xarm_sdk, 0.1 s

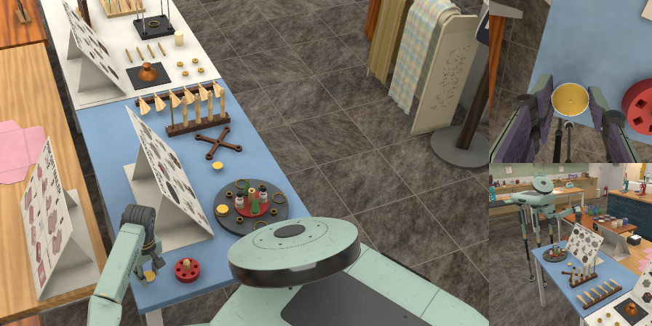R 606 -8 60, 0 0 -100, -17 -99 0, 36. Base. Camera -175 586 1430, 43 -57 -70, -78 -62 2
arm.set_servo_cartesian([606.3, -8.0, 60.2, -179.8, 0.0, -9.6])
arm.set_gripper_position(252)
base.move(0.0, 0.0, 0.0)

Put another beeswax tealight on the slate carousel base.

arm.set_servo_cartesian([596.0, -15.2, 83.2, -179.8, 0.0, -10.6])
arm.set_gripper_position(213)
